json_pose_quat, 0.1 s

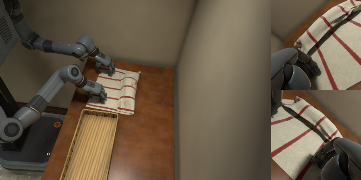R 502 -1 17, 0 0 -100, 100 4 0, 41, tips 17 18 124, 26 75 125, 6 75 124, -15 75 121. L 526 185 16, 0 0 -100, -100 8 0, 41, tips 17 -18 124, 26 -75 125, 6 -76 125, -15 -75 121. Base. Camera 673 -699 943, 4 64 -77, 100 4 8
{"right": {"position": [0.502, -0.001, 0.017], "rotation": [0.002, -0.693, -0.721, -0.001], "gripper": 0.041, "thumb": [0.017, 0.018, 0.124], "index": [0.026, 0.075, 0.125], "middle": [0.006, 0.075, 0.124], "ring": [-0.015, 0.075, 0.121]}, "left": {"position": [0.526, 0.185, 0.016], "rotation": [0.000, 0.679, -0.734, 0.002], "gripper": 0.041, "thumb": [0.017, -0.018, 0.124], "index": [0.026, -0.075, 0.125], "middle": [0.006, -0.076, 0.125], "ring": [-0.015, -0.075, 0.121]}, "base": [0.000, 0.000, 0.000]}

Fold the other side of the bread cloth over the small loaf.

{"right": {"position": [0.502, -0.002, 0.014], "rotation": [0.001, -0.692, -0.722, -0.001], "gripper": 0.031, "thumb": [0.017, 0.023, 0.124], "index": [0.026, 0.071, 0.125], "middle": [0.006, 0.071, 0.124], "ring": [-0.015, 0.070, 0.121]}, "left": {"position": [0.526, 0.185, 0.012], "rotation": [0.001, 0.679, -0.734, 0.001], "gripper": 0.032, "thumb": [0.017, -0.023, 0.124], "index": [0.026, -0.071, 0.125], "middle": [0.006, -0.071, 0.124], "ring": [-0.015, -0.071, 0.121]}}
